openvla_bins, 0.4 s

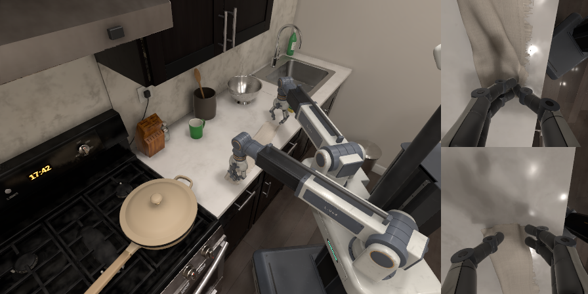R 348 -166 1481, -1 73 68, 77 44 -46, 33, tips 0 -26 146, 12 25 147, -12 25 147. L 78 149 1185, -4 70 71, 78 47 -42, 0, tips 0 6 147, 12 -4 147, -12 -6 148. Camera 952, 2 -72 -69

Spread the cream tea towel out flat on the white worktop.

128 128 128 128 128 128 69 128 128 128 128 128 128 128 128 128 128 129 129 128 128 128 0 128 128 128 128 128 128 128 128 128
